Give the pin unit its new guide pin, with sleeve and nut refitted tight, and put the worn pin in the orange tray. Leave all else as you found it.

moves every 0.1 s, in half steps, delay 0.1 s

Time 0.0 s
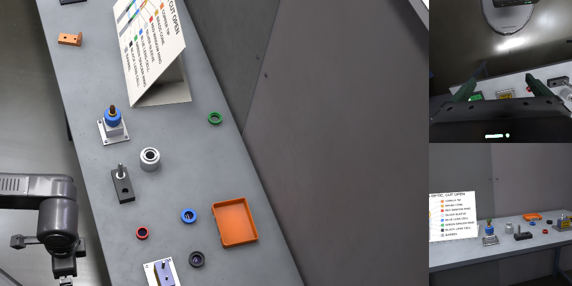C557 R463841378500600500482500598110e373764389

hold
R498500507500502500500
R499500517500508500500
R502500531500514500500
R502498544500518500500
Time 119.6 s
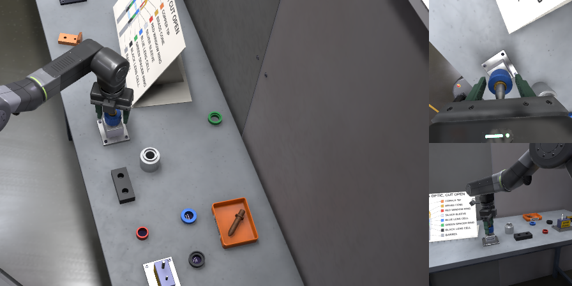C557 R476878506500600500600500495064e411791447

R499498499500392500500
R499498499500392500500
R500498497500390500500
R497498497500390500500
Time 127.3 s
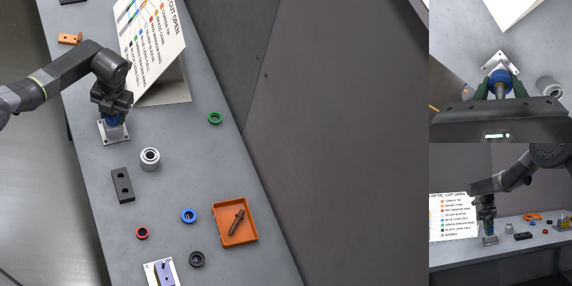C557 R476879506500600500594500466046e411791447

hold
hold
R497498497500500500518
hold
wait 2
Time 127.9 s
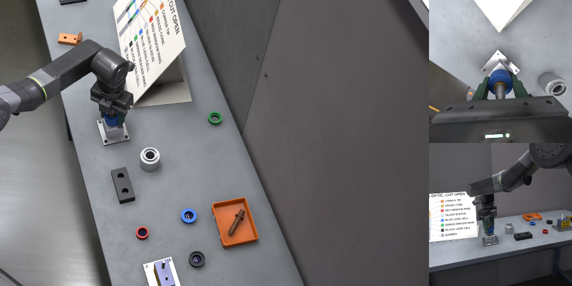C557 R476879506500600500592500460046e411791447

hold
hold
hold
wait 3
R499496499500496500500
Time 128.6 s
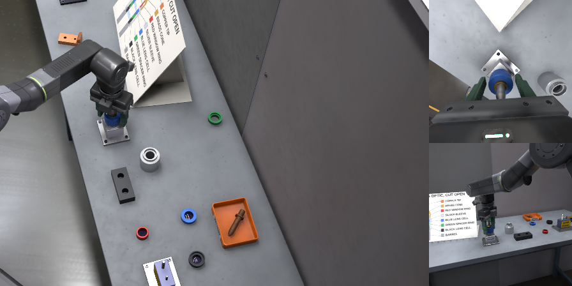C557 R476879506500600500592500461064e410791447

R500496497500478500500
R500498497500454500500
R499498499500426500500
R499498499501404501500
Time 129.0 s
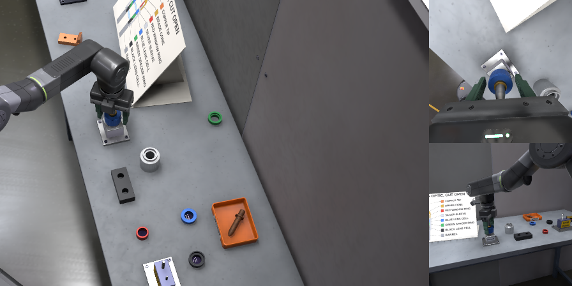C557 R476878506500600500599500485064e411792447

R499498496501396501500
R500498497500396500500
R499498499501394499500
R497498500500394500500
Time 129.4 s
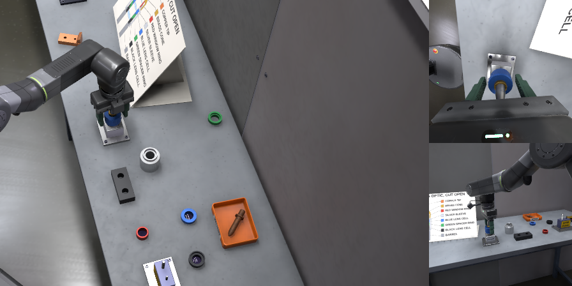C557 R476878506500600500581500559064e411792447

R497496497500394500500
R497496500500394500500
R499498499500394500500
R499498499500394500500
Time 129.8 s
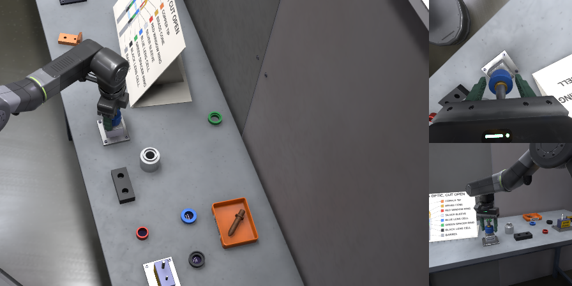C557 R476878506500600500513500599064e410791447

R499498499500394500500
R499498499500394500500
R499498499500394500500
R500498497500394500500
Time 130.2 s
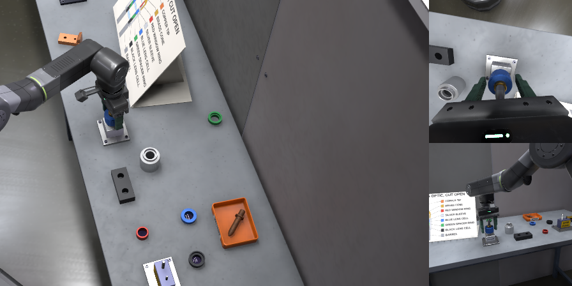C557 R476878506500600500438500578064e410791447

R499498496500394500500
R499498496500394500500
R499498499500394500500
R499498499500396500500
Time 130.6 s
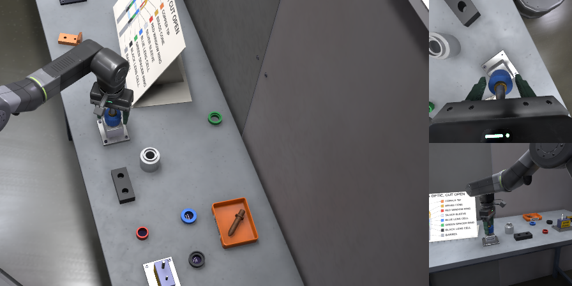C557 R476878506500600500400500509064e411791447

R499498499500396500500
R499498499500394500500
R500498497500394500500
R500498497500394500500
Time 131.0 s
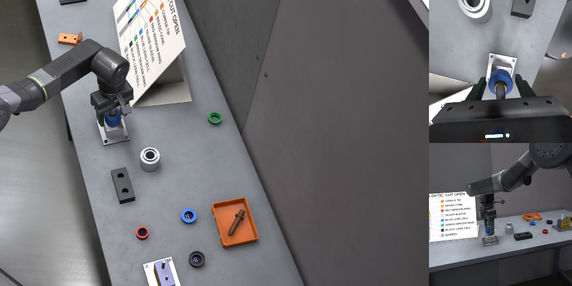C557 R476878506500600500424500435064e411792447

R499498499500394500500
R497500497500398500500
R497498497500416500500
R497498497501440501500
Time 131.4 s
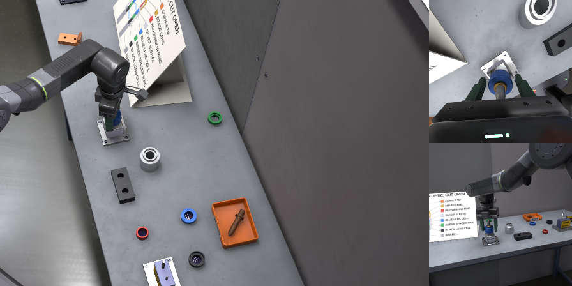C557 R476879506500600499491499400064e411792447

R499498499503468500500
R500498497501490499500
hold
hold
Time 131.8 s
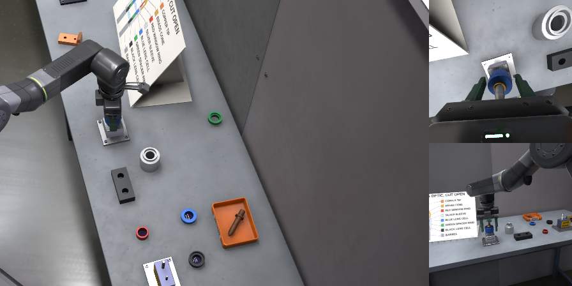C557 R476878506500600500512500401064e411791447

R499498499500500500460
R499498499500500500460
R499498499500500500460
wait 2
R497498497500500500460
R497498497500500500490
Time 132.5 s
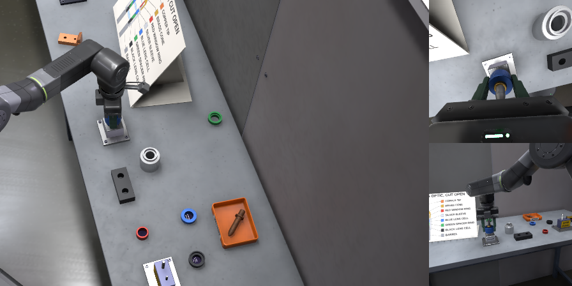C557 R476878506500600500512500401047e411792447

R497498497500500500490
R497498497500500500490
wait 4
R499498496500514500500
R499498496500530500500
R499498496500548500500
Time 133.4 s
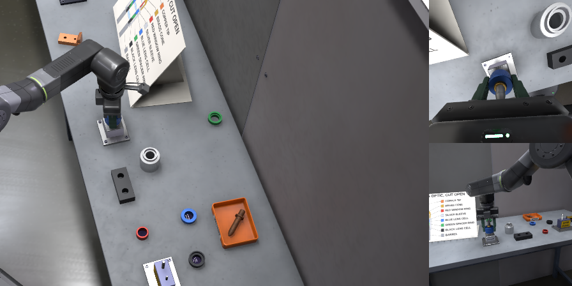C557 R476878506500600500505500400047e411791447

R499498496500562500500
R497498494500578500500
R496498496500592500500
R497498497500598500500
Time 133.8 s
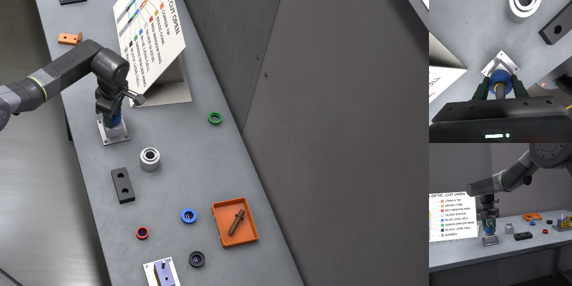C557 R476878506500600500455500410047e411791447

R497498497500600500500
R499496496500600500500
R499496496500600500500
R499496496500598500500
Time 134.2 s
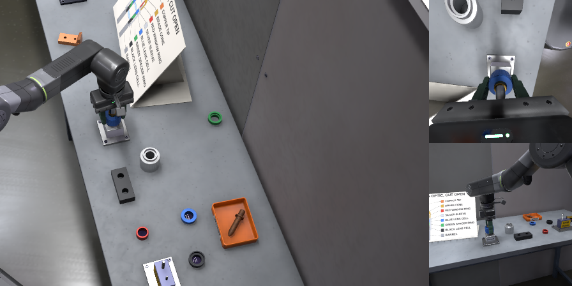C557 R476878506500600500406500465047e411791447

R499496496500598500500
R499496499500600500500
R499496499500600500500
R499496499500598500500
